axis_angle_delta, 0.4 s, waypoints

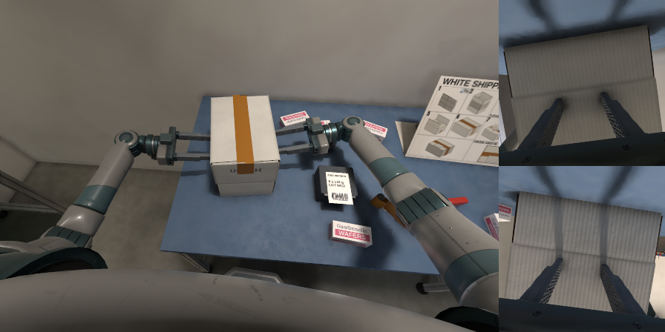R 609 -13 903, -22 96 -17, -98 -22 0, 70. L 560 206 901, 22 -96 -17, 98 22 0, 70. Base. Head 8 58. Camera 124 11 1516, 52 7 -85, 14 -99 0

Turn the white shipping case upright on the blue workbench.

right position: -0.2 0.6 2.4; rotation: 0.73 -0.12 0.67 0.1; gripper: 7.0
left position: 0.0 -0.6 2.4; rotation: -0.76 -0.20 -0.62 0.1
